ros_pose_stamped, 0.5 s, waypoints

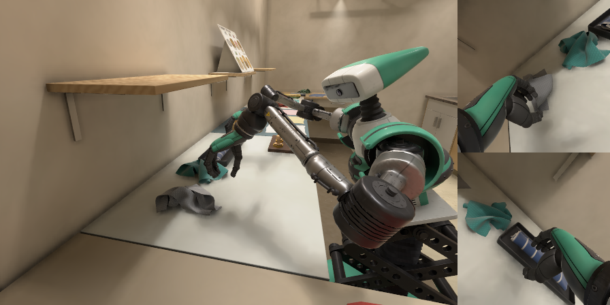R 614 -125 112, 13 3 -99, 97 20 14, 52, tips 15 14 124, 21 80 125, 4 80 125, -12 81 122, -27 83 109. L 561 267 114, 0 0 -100, -100 0 0, 32, tips 15 -23 124, 21 -70 125, 4 -70 125, -13 -70 121, -28 -73 109. Base. Camera 377 911 406, 25 -91 -33, -97 -26 0
right_pose: {position: {x: 0.6145, y: -0.1251, z: 0.1124}, orientation: {x: 0.632, y: 0.772, z: 0.054, w: 0.043}}
right_gripper: {position: 0.0518}
right_thumb: {thumb_x: 0.0152, thumb_y: 0.0135, thumb_z: 0.1244}
right_index: {index_x: 0.0208, index_y: 0.0802, index_z: 0.1254}
right_middle: {middle_x: 0.0038, middle_y: 0.0803, middle_z: 0.1250}
right_ring: {ring_x: -0.0125, ring_y: 0.0807, ring_z: 0.1218}
right_little: {little_x: -0.0273, little_y: 0.0831, little_z: 0.1095}
left_pose: {position: {x: 0.5612, y: 0.2666, z: 0.1138}, orientation: {x: 0.708, y: -0.706, z: 0.002, w: 0.001}}
left_gripper: {position: 0.0317}
left_thumb: {thumb_x: 0.0152, thumb_y: -0.0234, thumb_z: 0.1242}
left_index: {index_x: 0.0210, index_y: -0.0700, index_z: 0.1254}
left_middle: {middle_x: 0.0039, middle_y: -0.0703, middle_z: 0.1252}
left_ring: {ring_x: -0.0127, ring_y: -0.0702, ring_z: 0.1214}
left_little: {little_x: -0.0277, little_y: -0.0727, little_z: 0.1093}
base: {forward: 0.0000, left: 0.0000, turn_left: 0.000}

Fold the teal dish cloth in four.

right_pose: {position: {x: 0.6139, y: -0.0932, z: 0.1038}, orientation: {x: 0.528, y: 0.847, z: 0.044, w: 0.036}}
right_gripper: {position: 0.0424}
right_thumb: {thumb_x: 0.0153, thumb_y: 0.0158, thumb_z: 0.1244}
right_index: {index_x: 0.0208, index_y: 0.0754, index_z: 0.1255}
right_middle: {middle_x: 0.0038, middle_y: 0.0766, middle_z: 0.1250}
right_ring: {ring_x: -0.0125, ring_y: 0.0757, ring_z: 0.1218}
right_little: {little_x: -0.0273, little_y: 0.0776, little_z: 0.1095}
left_pose: {position: {x: 0.5613, y: 0.2667, z: 0.1138}, orientation: {x: 0.708, y: -0.707, z: 0.002, w: 0.001}}
left_gripper: {position: 0.0320}
left_thumb: {thumb_x: 0.0150, thumb_y: -0.0230, thumb_z: 0.1240}
left_index: {index_x: 0.0213, index_y: -0.0696, index_z: 0.1255}
left_middle: {middle_x: 0.0039, middle_y: -0.0707, middle_z: 0.1255}
left_ring: {ring_x: -0.0127, ring_y: -0.0703, ring_z: 0.1214}
left_little: {little_x: -0.0275, little_y: -0.0718, little_z: 0.1093}
base: {forward: 0.0001, left: 0.0000, turn_left: 0.000}
